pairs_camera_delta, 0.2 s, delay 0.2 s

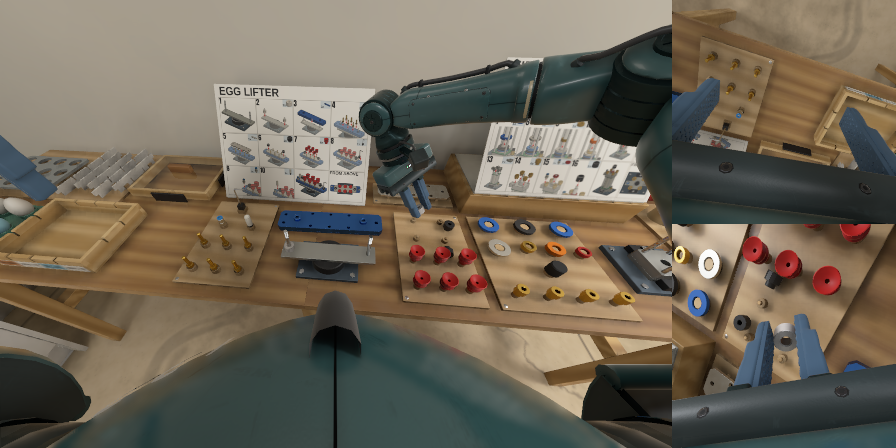R 180 -35 481, 49 75 44, -80 59 -12, 20. L -377 -39 237, 0 66 75, -100 0 0, 110. Base. Head 0 49. Camera 456, 0 -66 -75

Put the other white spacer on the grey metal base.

R: position x=-49 y=+19 z=-30 rotation rx=+7.9 ry=-8.2 rz=+10.6 grip=-10 | L: position x=+0 y=+0 z=+0
